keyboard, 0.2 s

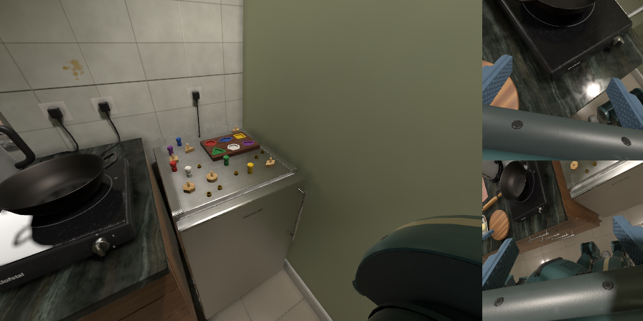R 144 -105 157, -54 74 41, 83 40 38, 110. L -526 198 80, 18 70 69, 97 0 -25, 110. Base. Head -26 34. Camera 475, 0 56 83, 100 0 0

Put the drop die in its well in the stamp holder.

B 6 -22 -4.5
